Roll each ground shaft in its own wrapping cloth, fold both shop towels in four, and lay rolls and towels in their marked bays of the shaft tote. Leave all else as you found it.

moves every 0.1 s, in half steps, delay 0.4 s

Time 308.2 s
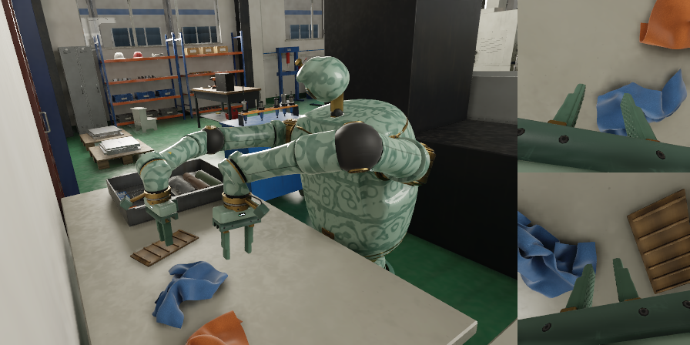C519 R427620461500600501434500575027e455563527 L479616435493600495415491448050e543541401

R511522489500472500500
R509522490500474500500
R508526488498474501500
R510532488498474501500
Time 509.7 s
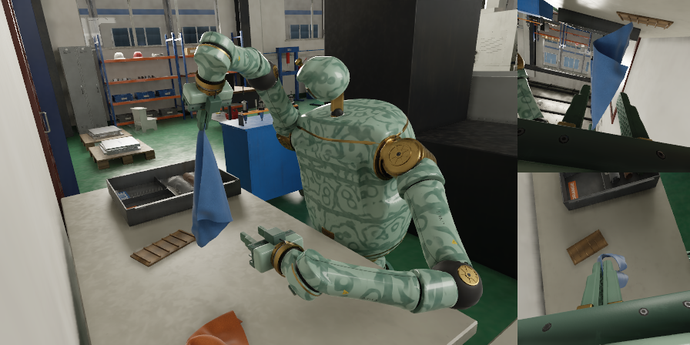C519 R459541471470582548584500553002e501512511 L489598429447505585415499447038e589610389

hold
hold
hold
hold
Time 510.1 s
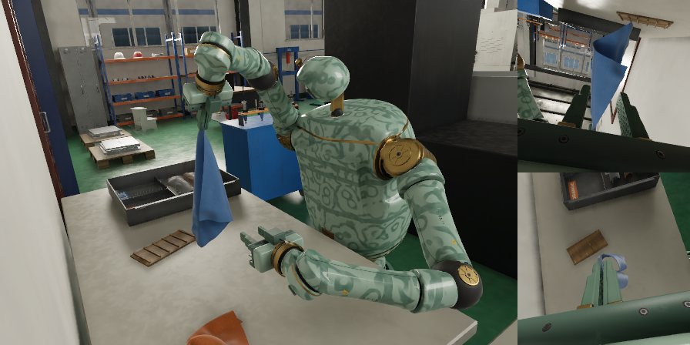C519 R459541471470582548584500553002e501512511 L489598429447505585415499447038e589610389

R502498499500496500500 L501500502500500500496
R501498497500490500500 Le497510508
R499498498500486500500 L499500503
R499498498500482500500 Le493514509
R499498498500480500500 L498500505
R499498496500478500500
R499498496500478500500 L500498504
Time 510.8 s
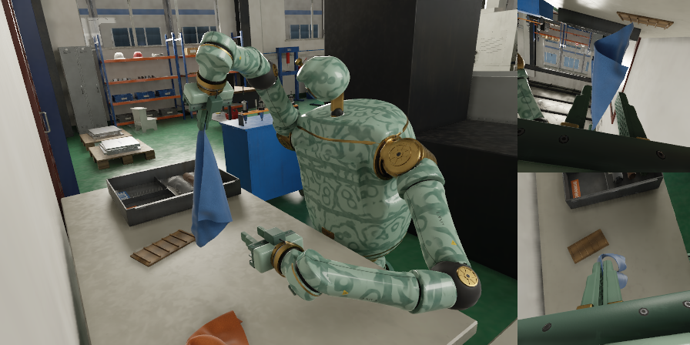C519 R459541471468582547582500557002e501512511 L489598429447505585415499447034e589611390

R499498496500476500500 L498500505
R499496496498476501500 L498500505500502500500
R499498496498478501500 L498498505
R499498496500478500500 L498498505
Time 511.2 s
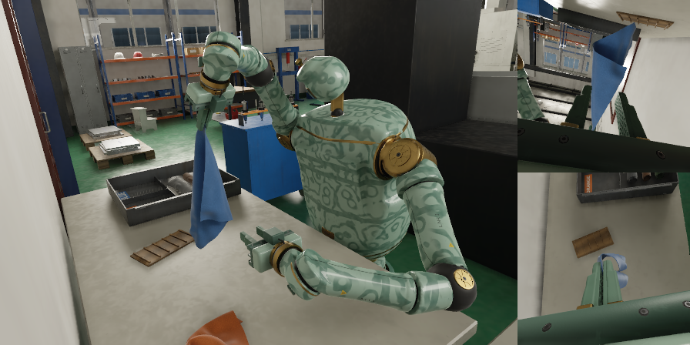C519 R459541470461582542573499569002e499510515 L489598430447505585415499447034e588613391

R499498496500478500500 L498500505
R499498496500478500500 L496500506
R499498496500478500500 L496500506
R499498496500476500500 L496500506500502500500
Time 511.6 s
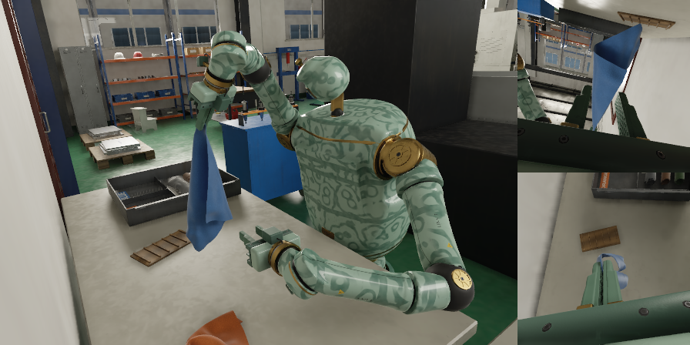C519 R458541469454582534560500580002e497508520 L488598431448505585414499448034e587613391

R499498496500476500500 L496500506
R499498496500478500500 L497500508
R499498496500478500500 L497500508
R498498494500478500500 L497500508
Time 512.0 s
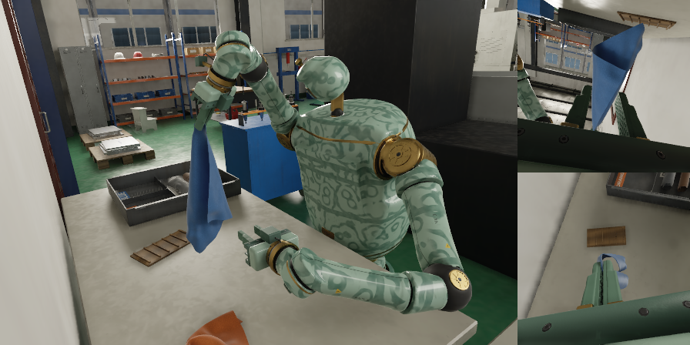C519 R458541468449582527546500589002e495507524 L487599432448505585414499448034e586613392

R499498496499476498500 L495500508
R499498496499476498500 L495500508500502500500
R499498496500478500500 L495500508
R499498496500478500500 L496500506
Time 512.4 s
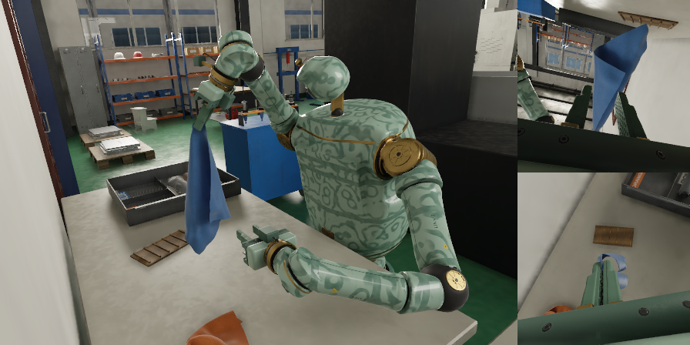C519 R458541466446582518531500595002e492506528 L486599433449505586414499449034e585614392

R499498496500478500500 L496500506
R499498496500478500500 L495500508500502500500
R499498496500476500500 L493500509
R499498496500476500500 L495500508
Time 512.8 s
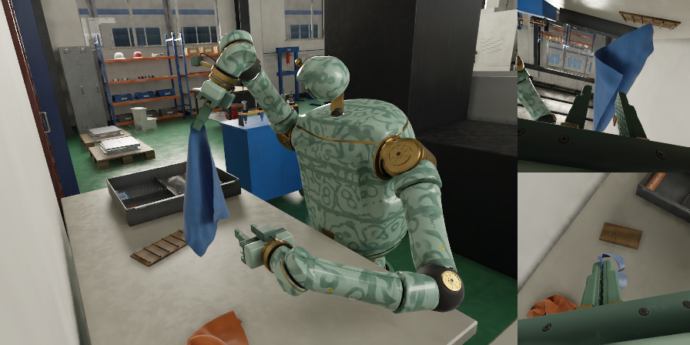C519 R457541465444582509515499599002e489506532 L485599435450505586413499450034e583614393

R499498496498478501500 L495500508
R500498496498480501500 L495500510500502500500
R499498498500484500500 L497500508
R499498498500488500500 L498500505
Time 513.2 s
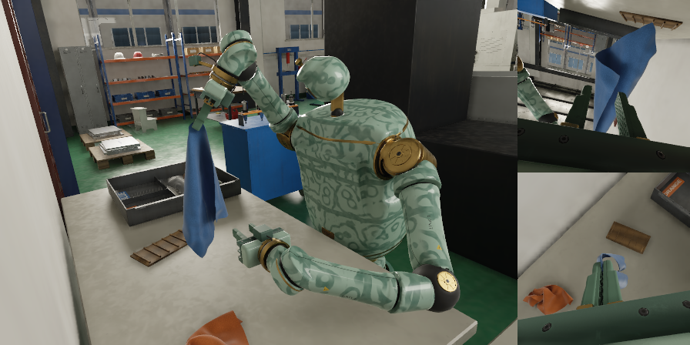C519 R456540464443582500498499600002e486506536 L483599436451505587413499451034e581615393

R502498499500490500500 L499500503
L499500503
hold
hold
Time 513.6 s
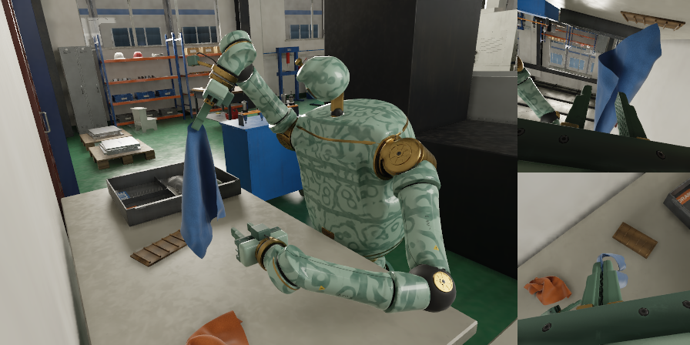C519 R456540463443582492485500599002e483507539 L482599438451505587413500451034e580615394

hold
hold
hold
hold
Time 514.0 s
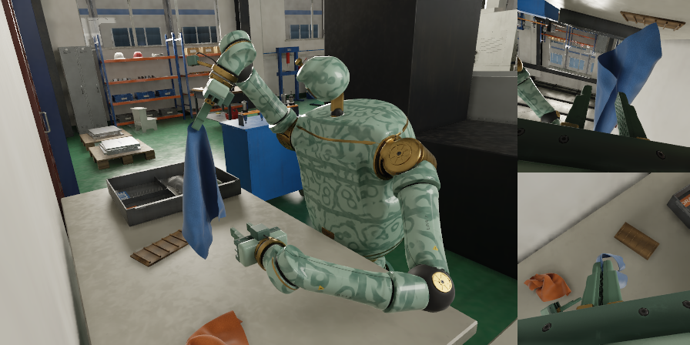C519 R456540463444582490482500598002e482507540 L482600438451505587413500451034e579615394

hold
hold
hold
hold
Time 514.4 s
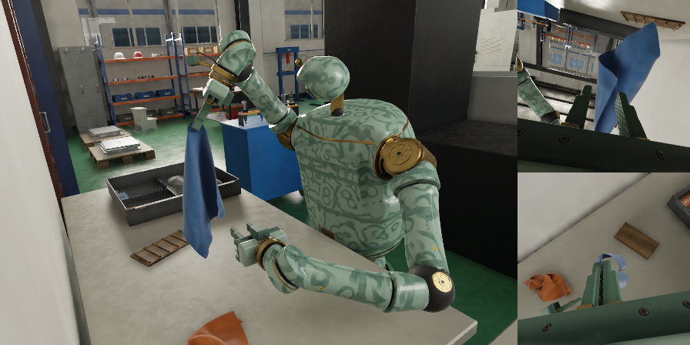C519 R456540463444582490482500598002e482507540 L482600438451505587413500451034e579615394

hold
hold
hold
hold
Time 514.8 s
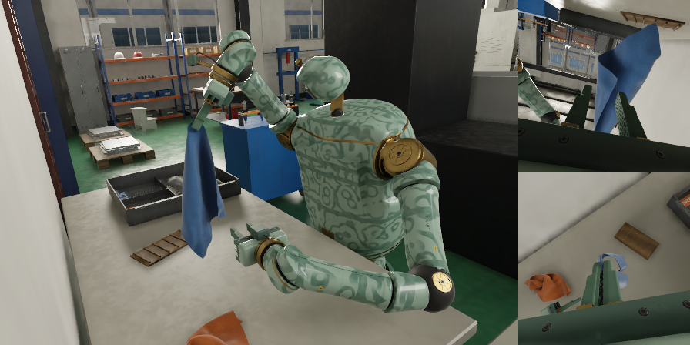C519 R456540463444582490482500598002e482507540 L482600438451505587413500451034e579615394

hold
hold
hold
hold
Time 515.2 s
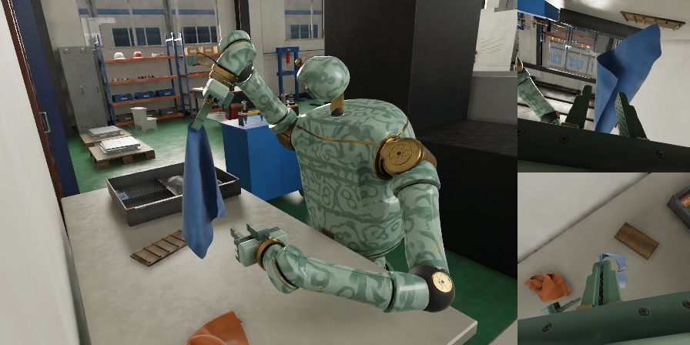C519 R456540463444582490482500598002e482507540 L482600438451505587413500451034e579615394

hold
hold
hold
hold
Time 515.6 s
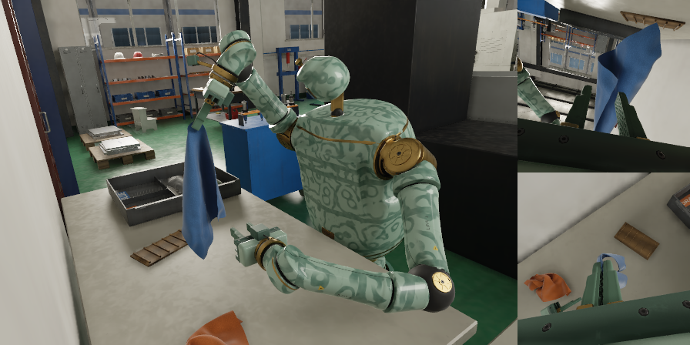C519 R456540463444582490482500598002e482507540 L482600438451505587413500451034e579615394

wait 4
L497498503497502499503
L491498505497506499500
L484498508495508498495
R500500500 L478500510495510498500
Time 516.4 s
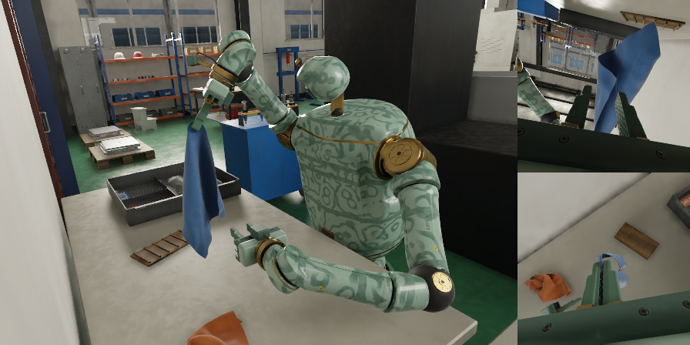C519 R456540463444582490482500598002e482507540 L482600438451505587413500451034e579615394

L476498511492512497500
L475498512492512497500
L476498511492510497500
L480500510495508498500
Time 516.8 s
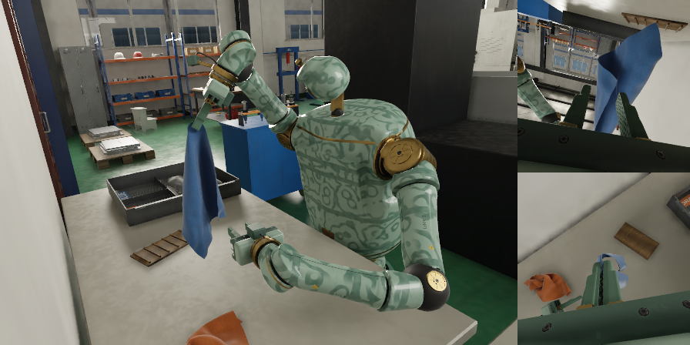C519 R456540463444582490482500598002e482507540 L480600439455507589411499455031e576614394

L487498505495506498500
L491498504496506500500
L494498502
L499500503500500500500
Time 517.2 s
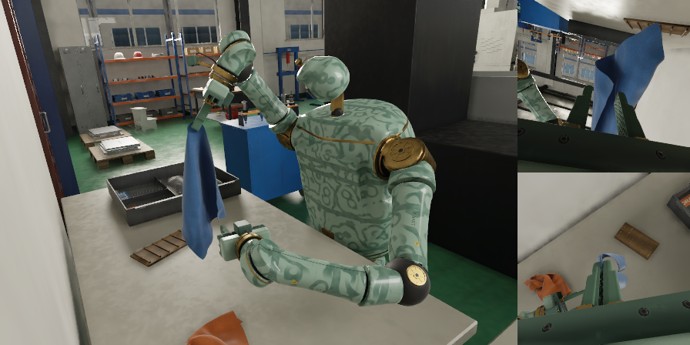C519 R456540463444582490482500598002e482507540 L475600441463512592407499462032e566611395

hold
hold
hold
L500498500
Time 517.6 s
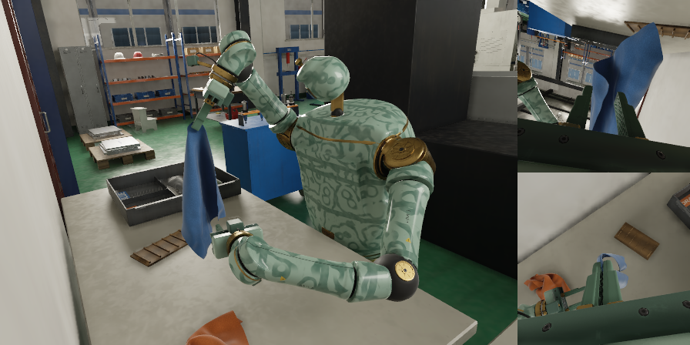C519 R456540463444582490482500598002e482507540 L472599442466515593406499466032e562609395

L499498503
L497498508
L493498516
L492498523
L489498526
L487498528
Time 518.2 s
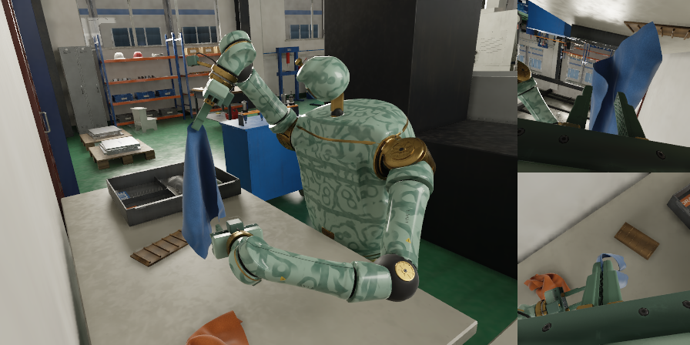C519 R456540463444582490482500598002e482507540 L472600442466515593406499466032e562609395

L486498529
L486498529
L487498527
L488498524
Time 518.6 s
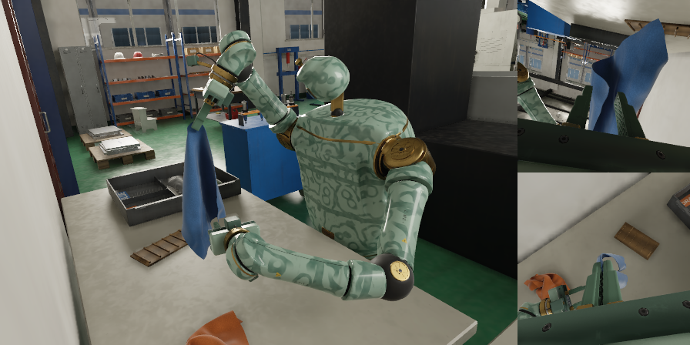C519 R456540463444582490482500598002e482507540 L470599446466515593406499466032e560610397

L493498520
L495498515
L497498510
L498500505
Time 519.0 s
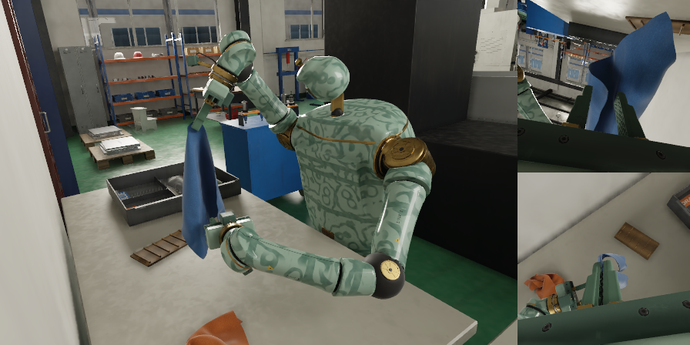C519 R456540463444582490482500598002e482507540 L467599452466515593406499466032e556610399

hold
hold
hold
L502498499500500500468
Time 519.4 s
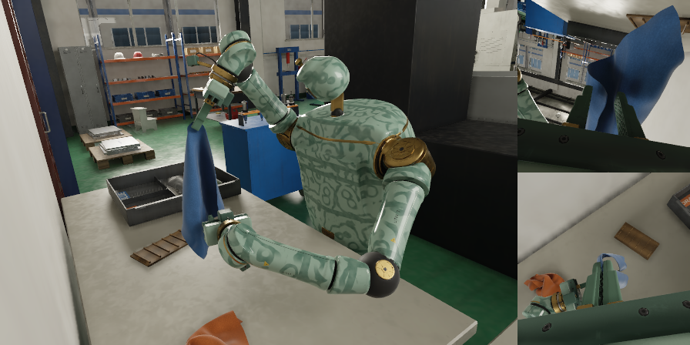C519 R456540463444582490482500598002e482507540 L466599455466515593406499466032e555611401

hold
hold
hold
hold
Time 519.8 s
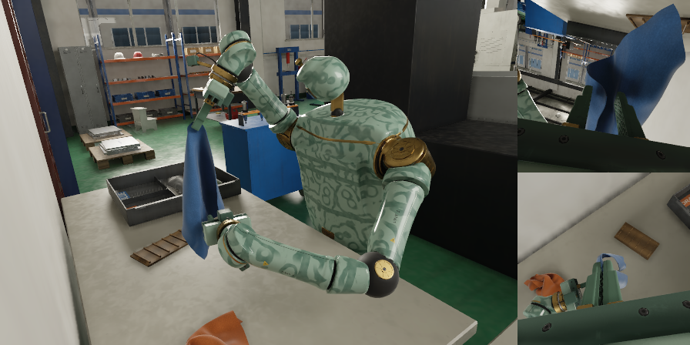C519 R456540463444582490482500598002e482507540 L466599456466515593406499466028e554611401

hold
hold
L501500502
hold
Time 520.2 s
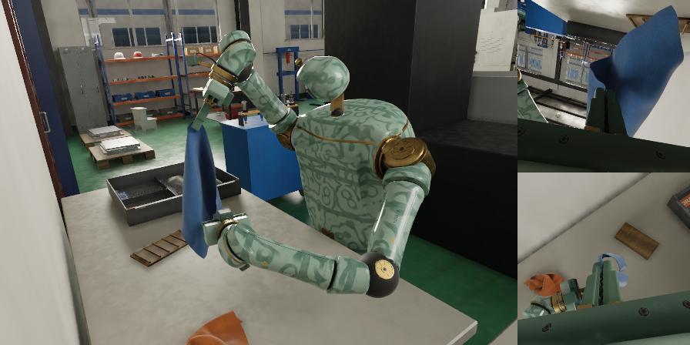C519 R456540463444582490482500598002e482507540 L466599456466515593406499466002e555611401

hold
hold
hold
hold
hold
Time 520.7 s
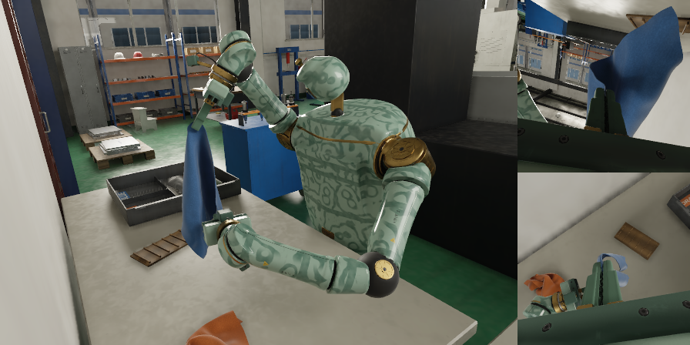C519 R456540463444582490482500598002e482507540 L466599456466515593406499466002e555611401

hold
hold
hold
hold
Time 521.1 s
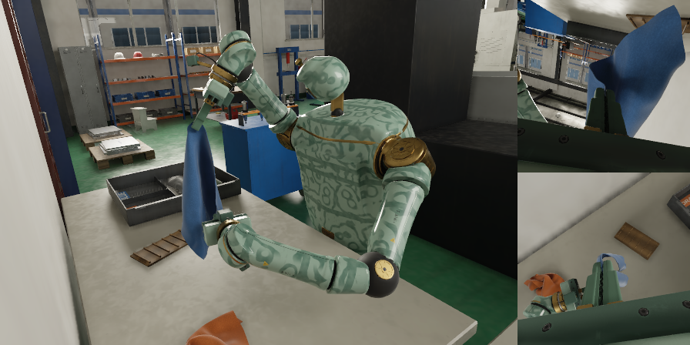C519 R456540463444582490482500598002e482507540 L466599456466515593406499466002e555611401

R498498501501498497500 L507496495499496496500
R498500501 L512496491497492493500
R496502501502498495500 L517494487498488488500e530486471
R496504500502496495500 L522492485496484484500e536482467
R493504498503494492500 L525488482495482482500e540478465
R493504498503494492500 L525488482495480481500
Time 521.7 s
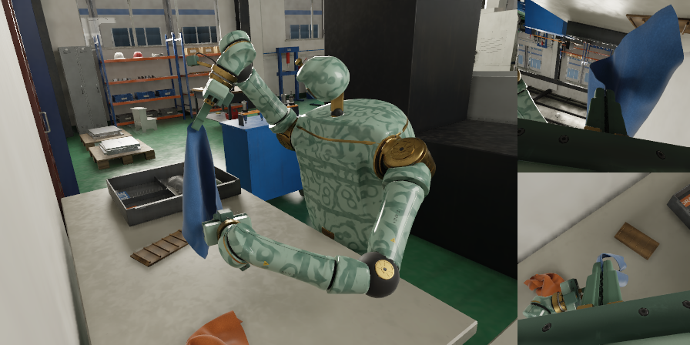C519 R456540463444582490481499598002e482507540 L466599455465515593406500465002e555611400

R491506499503496492500 L527488485495480481500
R491508499504496494500 L525488488495480481500
R491508499504494494500 L526488490493480481500
R493508498503494492500 L529488491493480481500
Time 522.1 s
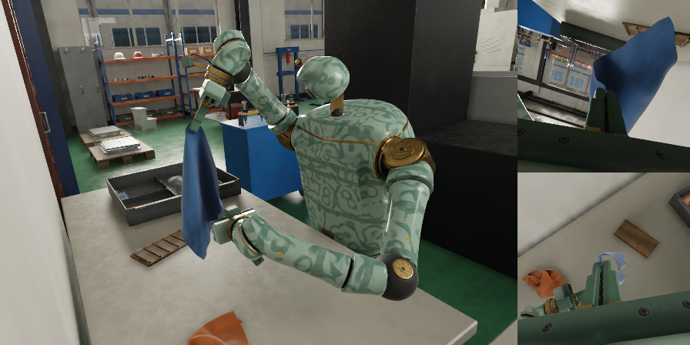C519 R455541463448585490479498598002e481508540 L470598452457522588411509455002e562607394

R491508499503496492500 L530488495495480481500
R491510499503496492500 L528488496495480481500
R493512498503494492500 L527488498495480481500
R494512500503494492500 L529488502494480479500
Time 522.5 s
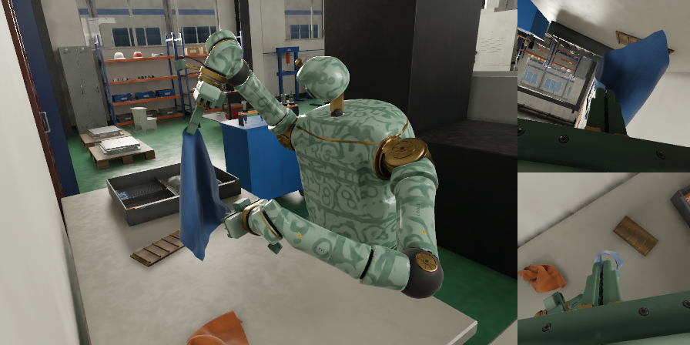C519 R453543462453588491475497597002e480510539 L475595449448532579421518441002e570600387

R494512500503494492500 L528486506494480479500
R493512498503494492500 L525486510493480481500
R491512499503496492500 L525488514493480481500
R491514499503496492500 L525488516494480479500
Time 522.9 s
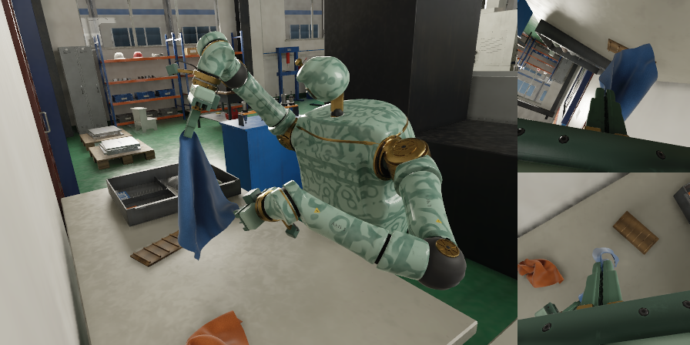C519 R451545462459591492471496596002e478512537 L481593448443543570434526430002e576592382

R492514501503494492500 L525486516494480479500
R494514500504494494500 L525484516494480479500
R493514498504496494500 L526484518495480481500
R493516498503496492500 L525486520495480481500
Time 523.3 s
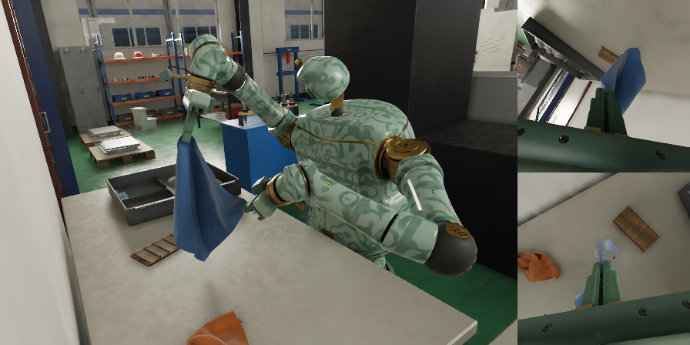C519 R449548462464593493468495595002e476514536 L486591450440554558449530419002e577583380

R491516499503494492500 L522486524495480481500
R491516499503494492500 L520484529494480479500
R493516498503494492500 L517484532494480479500
R493516498503494492500 L514484535494480479500
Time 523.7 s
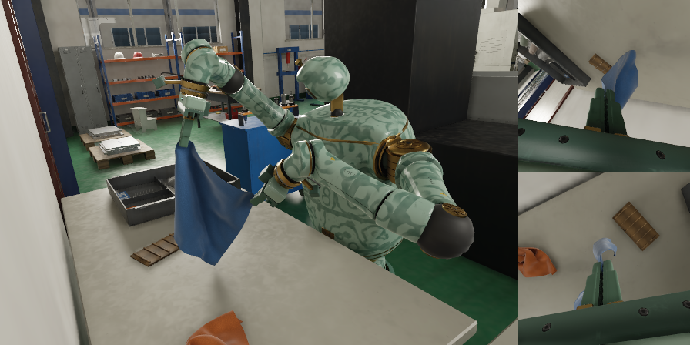C519 R447551461470595494464494593002e475516535 L492588453441566547466533412002e574574379

R491516499503494492500 L512484536495478481500
R491518499503496492500 L512484536495478481500
R491518499504496494500 L511484539495480481500
R493518498504494494500 L509484541492480479500
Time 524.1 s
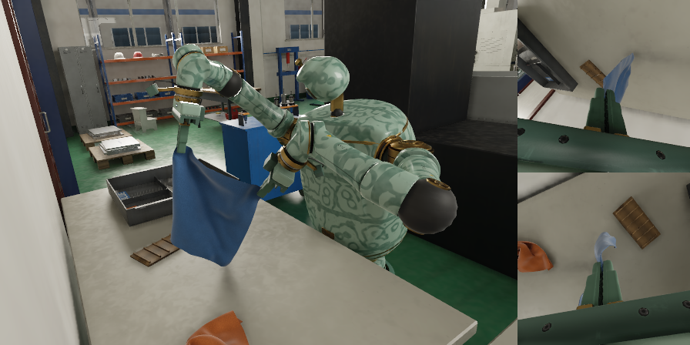C519 R445555461476597496460494591002e473518533 L496585458445576536485533407002e566562382

R493518498503494492500 L506482543492480479500
R492518501503496492500 L502482544495480481500
R493518498503496492500 L496482546495478481500
R493520498503494492500 L493482543495478481500
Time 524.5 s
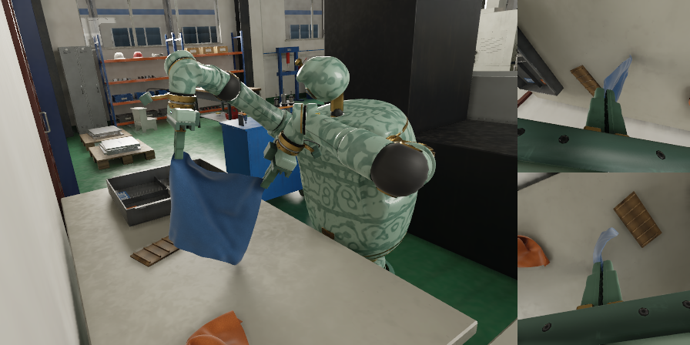C519 R443559460481598498457494590002e472521531 L498582466452584524504530405002e557547389

R491520499503494492500 L489480543495480482500
R491520499503494492500 L484480543495480482500
R493520498504496494500 L480480544495480481500
R493520498504496494500 L480482544495480481500
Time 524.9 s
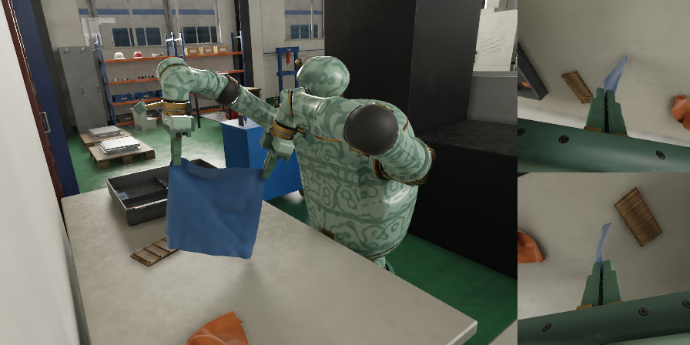C519 R442563460487599500453494588002e471523528 L498578475462592513522523405002e548532402

R494520500504496494500 L482484543496482484500
R496516500502496495500 L485486538495486487500
R497510499500496496500 L489488528496490491500
R497508499501498497500 L493490520497492493500
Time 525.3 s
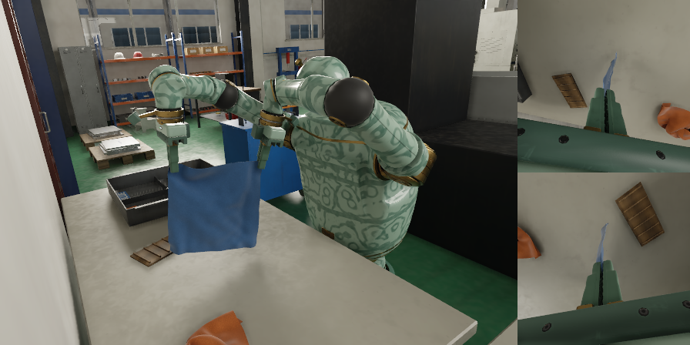C519 R440568460493600502449494586002e470527525 L495575484474597504539515409002e542522417

L497494510
L500498504500498500500
hold
hold
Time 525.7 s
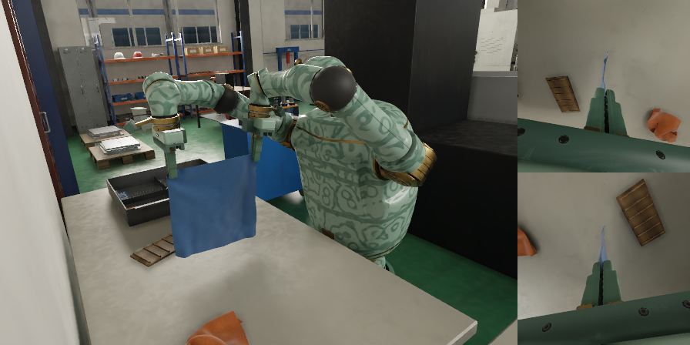C519 R438571460497600504447495584002e469529523 L492572492484599499550507414002e538517431

hold
hold
hold
hold
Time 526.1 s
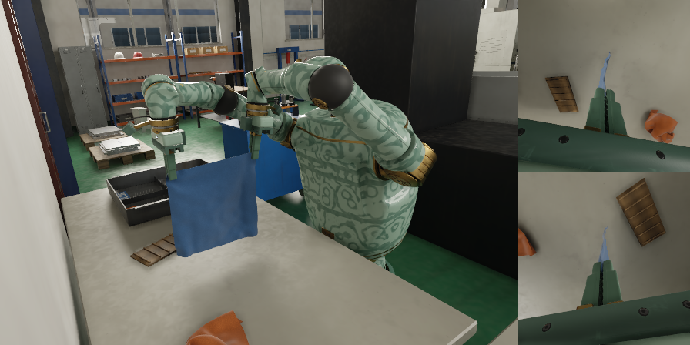C519 R438572459497600505446494584002e470530522 L491571493486599498552506415002e537517433

hold
hold
hold
hold
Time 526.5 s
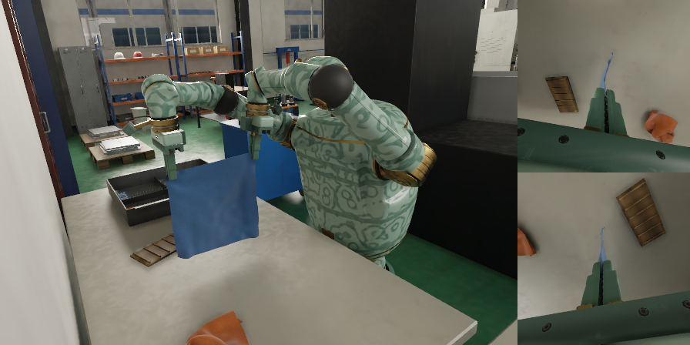C519 R438572459497600505446494584002e469530522 L491571493486599498552506415002e537517433

hold
hold
hold
hold
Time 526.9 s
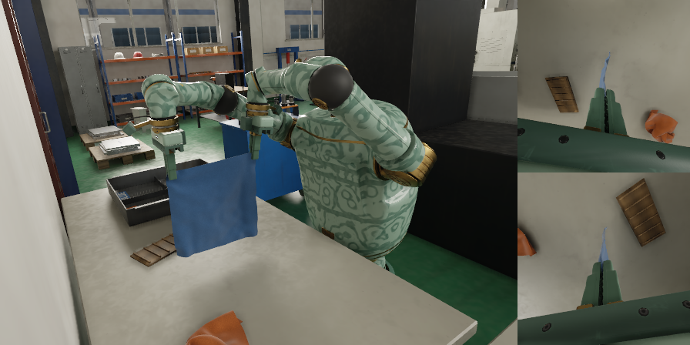C519 R438572459497600505447494584002e470530522 L491571493486599498552506415002e537517433

hold
B499500500
B492500500
B479500500
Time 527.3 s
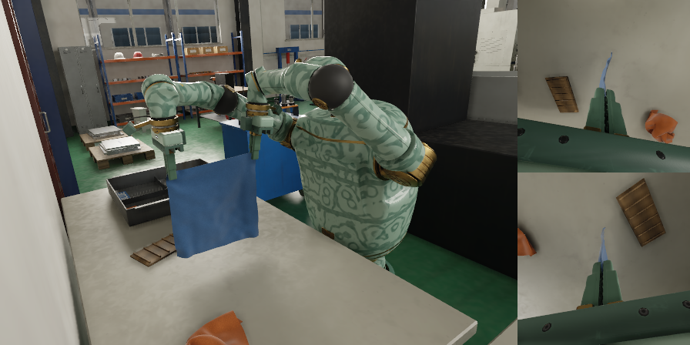C519 R438572459497600505447494584002e469530522 L491571493486599498552506415002e537517433

B465500500
B453500500
B445500500
B440500500
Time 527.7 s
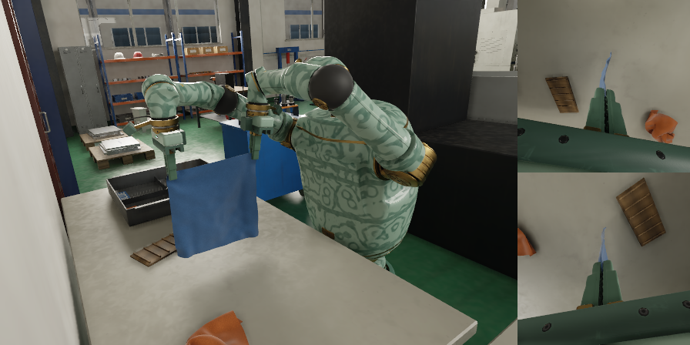C519 R439572460497600505447495584002e471530523 L492571493486599498552506415002e538517434

B438500500
B439500501
B444500501
B454500500
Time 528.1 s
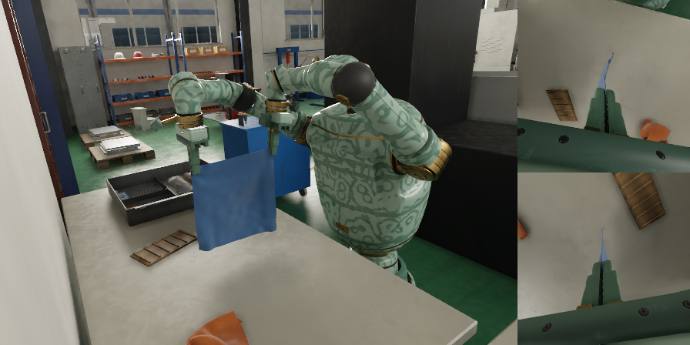C519 R455572470497600505446494584002e486530532 L508571503486599498552506415002e554517444

B466500500
B480500500
hold
hold
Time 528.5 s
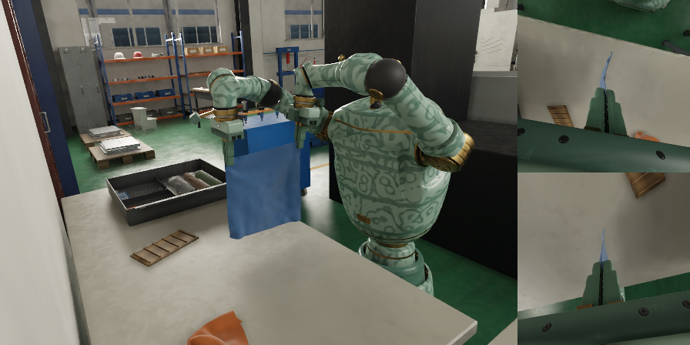C519 R476571483497600504446494584002e507530545 L529571517485599498552506415002e575517457

hold
hold
hold
hold
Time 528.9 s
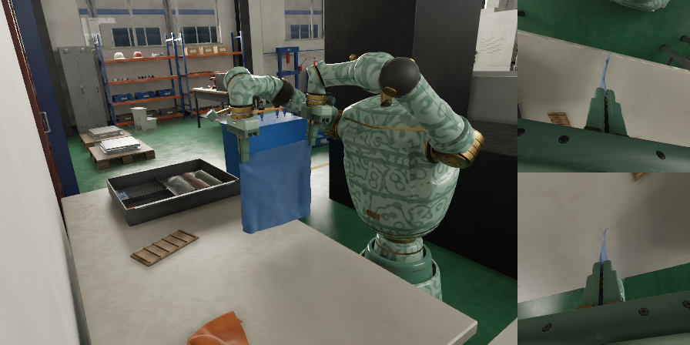C519 R484572488497600504446495584002e515530551 L537571522485599498552506415002e583517462

hold
hold
hold
hold
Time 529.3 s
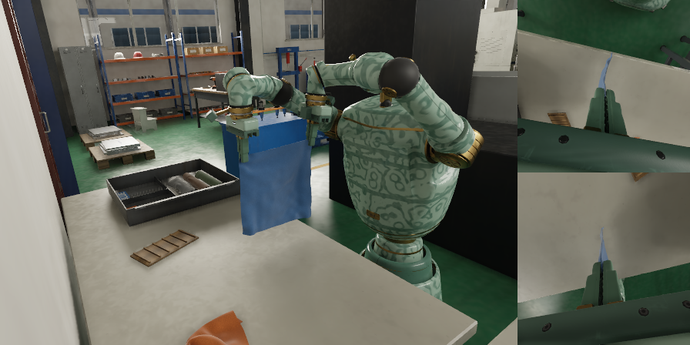C519 R484572488497600505446494584002e515530551 L537571522486599498552506415002e583517462

hold
hold
hold
hold
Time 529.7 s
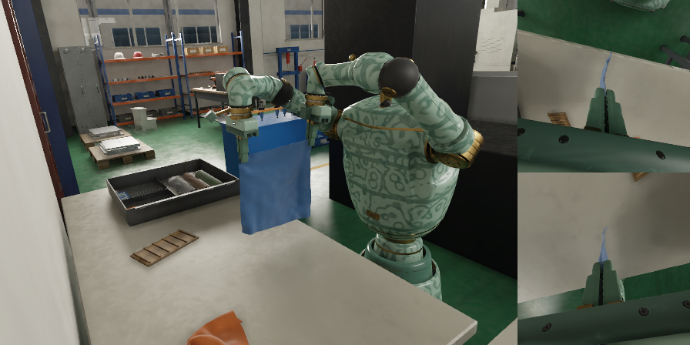C519 R484572488497600505446494584002e515530551 L537571522486599498552506415002e583517462

hold
hold
R504508500 L504508500
R506518500497500499500 L506518498497500499500
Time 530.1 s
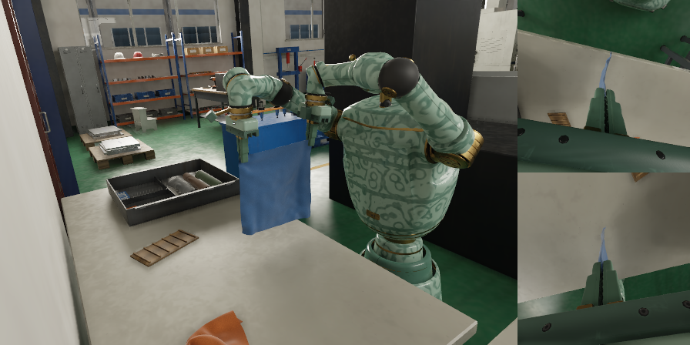C519 R484572488497600505446494584002e515530551 L537571522486599498552506415002e583517462

R509528495495500498500 L507528495497498497500
R512532491494498496500 L510534492495498498500
R515534488 L515534488495498498500
R517530483495500498500 L517532483497498497500
R520528475495500498500 L519528476497500497500
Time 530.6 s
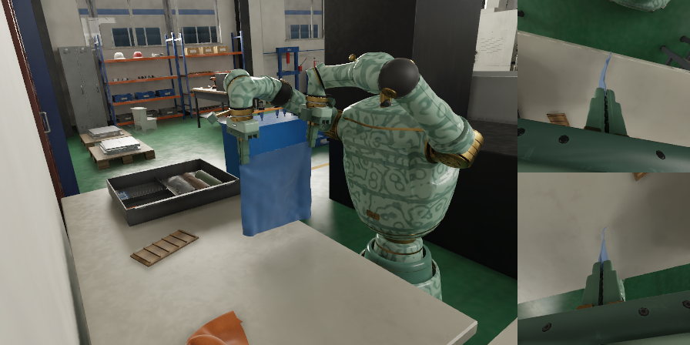C519 R485574488497600504446495584002e514530552 L537573521486599497552505415002e583517462

R521526471497500497500 L521526471497500497500
R523524465497500497500 L523524465497500497500
R524524463 L526524462497498497500
R522522464496500500500 L524522463495498498500
